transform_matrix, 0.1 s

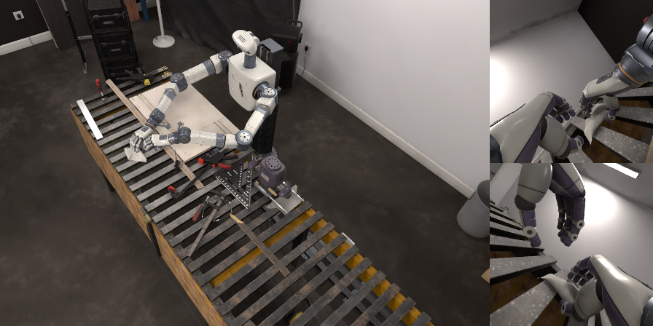R 832 0 879, 54 23 -81, 74 32 59, 42, tips 15 18 124, 21 76 126, 4 75 125, -12 76 122, -28 78 109. L 789 78 940, 46 -30 -84, -70 45 -55, 40, tips 15 -20 124, 21 -74 125, 4 -75 125, -12 -75 122, -27 -77 109. Base. Camera 1240 1449 2492, -40 -49 -77, -80 60 4
right matrix: -0.396 0.742 0.541 0.832 0.918 0.320 0.233 0.000 0.000 0.589 -0.808 0.879; gripper: 0.042; thumb: 0.015 0.018 0.124; index: 0.021 0.076 0.126; middle: 0.004 0.075 0.125; ring: -0.012 0.076 0.122; little: -0.028 0.078 0.109
left matrix: -0.542 -0.705 0.458 0.789 -0.840 0.453 -0.297 0.078 0.002 -0.546 -0.838 0.940; gripper: 0.040; thumb: 0.015 -0.020 0.124; index: 0.021 -0.074 0.125; middle: 0.004 -0.075 0.125; ring: -0.012 -0.075 0.122; little: -0.027 -0.077 0.109
base: 0.000 0.000 0.000

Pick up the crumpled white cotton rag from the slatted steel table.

right matrix: -0.394 0.741 0.544 0.844 0.919 0.318 0.231 0.000 -0.002 0.591 -0.807 0.864; index: 0.021 0.076 0.125; ring: -0.012 0.075 0.122
left matrix: -0.542 -0.705 0.458 0.789 -0.840 0.453 -0.298 0.078 0.002 -0.546 -0.838 0.940; thumb: 0.015 -0.019 0.124; index: 0.021 -0.075 0.126; ring: -0.012 -0.074 0.122
